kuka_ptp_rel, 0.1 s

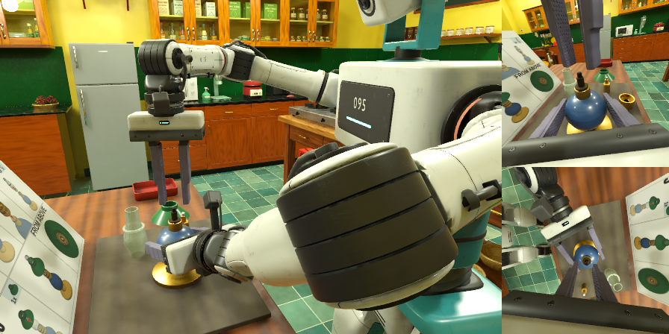R joints 107 16 -97 81 -74 91 -21, 490 -49 181, -1 0 -100, 99 -10 -1, 34. L joints 91 31 -127 109 -44 -24 -48, 503 -63 77, 47 -81 -34, -86 -50 0, 85. Torso joints 370. Base. Camera 414 558 435, -12 -94 -31, -99 13 -1

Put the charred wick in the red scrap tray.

R: PTP_REL {A1 -0.64, A2 0.17, A3 -0.66, A4 0.66, A5 -0.51, A6 -1.06, A7 3.61}
L: GRIP(76.0)
